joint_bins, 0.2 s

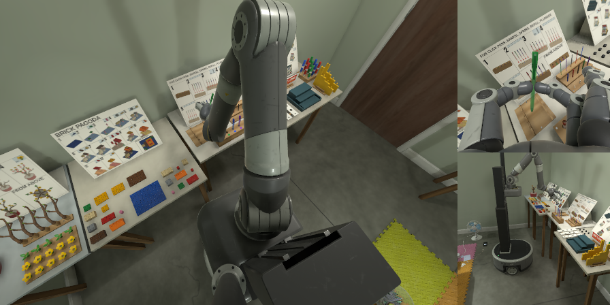R joints 23 37 23 138 39 -73 115, 649 -67 1039, 88 -24 -41, -39 -85 -34, 1, tips 0 -14 158, 30 100 174, 0 11 160, -30 111 168. Torso joints 854. Base. Head -25 60. Camera 0 129 1706, 45 -21 -87, -42 -91 0

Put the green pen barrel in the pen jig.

133 141 121 135 115 88 142 0 128 128 128 128 128 128 128 128 128 128 128 128 128 128 128 128 128 128
